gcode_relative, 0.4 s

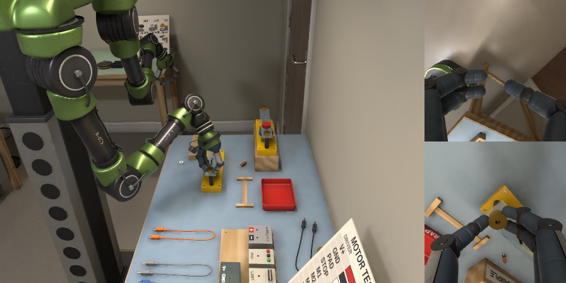R 376 64 98, 0 0 -100, -78 62 0, 17, tips 0 -16 145, 12 18 146, -12 19 147. L 100 759 142, 0 0 -100, 85 53 0, 22, tips 0 20 130, 12 -19 130, -12 -19 131. Base. Camera 499 -1005 851, -9 85 -51, 100 7 -5

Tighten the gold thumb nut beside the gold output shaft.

T1 G91 G1 X0.5 Y0.8 Z0.4 A-0.1 B0.2 C14.8 S22.7
T1 M100 (thumb) 0.0 -11.2 3.1
T1 M100 (index) 0.0 9.7 2.2
T1 M100 (middle) 0.0 10.2 2.4
T2 G91 G1 X0.0 Y0.0 Z0.0 A0.0 B0.0 C0.0 S22.2
